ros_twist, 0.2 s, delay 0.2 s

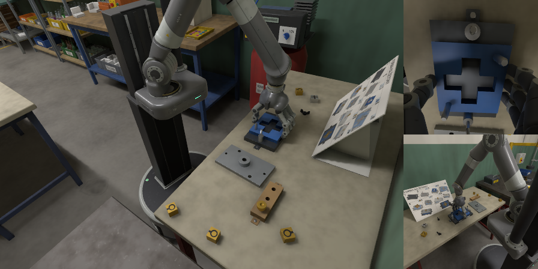R 440 264 44, 0 0 -100, 98 21 0, 123, tips 0 -75 177, 30 72 179, 0 71 178, -30 72 179. Base. Camera 907 -425 725, -62 43 -66, 64 76 -10

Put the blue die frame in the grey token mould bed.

twist: {linear: {x: 0.000, y: 0.000, z: 0.000}, angular: {x: 0.00, y: 0.00, z: 0.00}}
gripper: {position: 0.152}
thumb: {thumb_x: 0.000, thumb_y: -0.008, thumb_z: -0.003}
index: {index_x: 0.000, index_y: 0.022, index_z: -0.015}
middle: {middle_x: 0.000, middle_y: 0.013, middle_z: -0.004}
ring: {ring_x: 0.000, ring_y: 0.028, ring_z: -0.023}
cmd_vel: {linear: {x: 0.000, y: 0.000}, angular: {z: 0.00}}
